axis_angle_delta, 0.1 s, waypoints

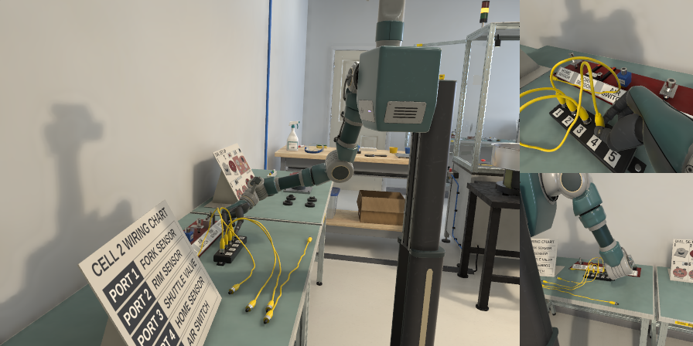R 483 -227 50, -5 70 -71, 100 9 2, 0, tips 20 37 124, 16 58 126, 7 45 62, -10 43 56, -22 42 51. Base. Camera 459 1193 535, -5 -98 -18, -100 4 3

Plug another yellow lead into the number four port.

position: -0.6 0.2 -1.3; rotation: 0.00 0.87 0.49 0.6; gripper: 0.1; thumb: -0.1 3.6 -2.0; index: 0.8 -3.9 -2.3; middle: 0.0 0.0 0.0; ring: 0.1 -0.1 0.1; little: 0.1 -0.1 0.1
base: 0.0 0.0 0.0
